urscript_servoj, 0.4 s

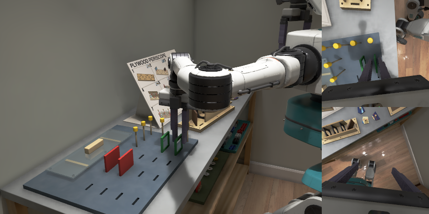R joints 112 40 -69 110 -59 115 -99, 336 -163 295, 0 0 -100, 0 -100 0, 128. L joints 88 105 -87 129 -89 90 -31, 272 441 59, 0 0 -100, -82 -57 0, 23. Torso joints 250. Base. Camera -465 907 483, 83 -45 -34, -48 -88 -2
servoj([1.9627, 0.6920, -1.1981, 1.9275, -1.0219, 2.0084, -1.7219]) # right
rq_move(0) # right
servoj([1.5273, 1.8276, -1.5232, 2.2506, -1.5592, 1.5700, -0.5368]) # left
rq_move(209) # left
set_torso([0.250])
set_base([0.000, 0.000, 0.0000])

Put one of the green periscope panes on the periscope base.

servoj([1.5268, 1.8285, -1.5234, 2.2512, -1.5600, 1.5688, -0.5370]) # left
rq_move(255) # left
set_base([0.000, 0.000, 0.0004])
